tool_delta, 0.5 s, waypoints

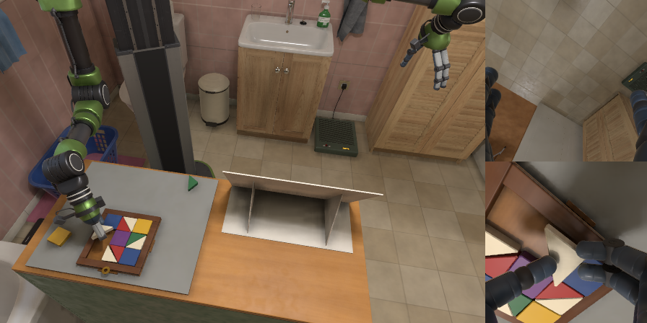R -405 850 452, 1 100 -2, -59 2 81, 17, tips 0 -17 128, 12 17 131, -12 17 131. L 571 509 824, 13 99 -6, -36 10 93, 126, tips 0 75 145, 12 -74 147, -12 -74 147. Base. Camera 897, 3 75 66, 100 -3 0

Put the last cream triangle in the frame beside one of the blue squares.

R500496504501501500485t500511493i500489495m500489495 L500500500 B500500500
